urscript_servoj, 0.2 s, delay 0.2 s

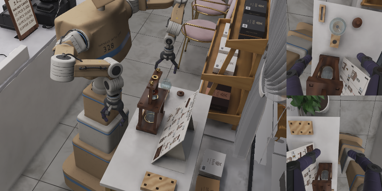R joints 124 54 -124 123 -74 13 -35, 322 -351 382, 0 0 -100, -98 -18 0, 59, tips 0 -39 146, 0 37 147. L joints 97 46 -124 125 -62 -12 8, 281 300 253, -1 -1 -100, 92 40 -1, 100, tips 0 59 146, 0 -58 147. Torso joints 648. Base. Camera 915 -1233 1483, -34 67 -66, 87 49 5
servoj([2.1556, 0.9415, -2.1676, 2.1481, -1.2976, 0.2183, -0.6143]) # right
rq_move(135) # right
set_thumb([0.000, -0.039, 0.146]) # right
set_index([0.000, 0.037, 0.147]) # right
servoj([1.6954, 0.8062, -2.1711, 2.1849, -1.0889, -0.2033, 0.1380]) # left
rq_move(53) # left
set_thumb([0.000, 0.059, 0.146]) # left
set_index([0.000, -0.058, 0.147]) # left
set_torso([0.648])
set_base([0.000, 0.000, 0.0000])

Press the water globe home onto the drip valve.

servoj([2.1595, 0.9390, -2.1664, 2.1461, -1.3007, 0.2233, -0.6146]) # right
servoj([1.4593, 0.9765, -2.1707, 1.9927, -0.9402, -0.3249, -0.1762]) # left
rq_move(52) # left
set_torso([0.647])
set_base([0.000, 0.000, 0.0002])
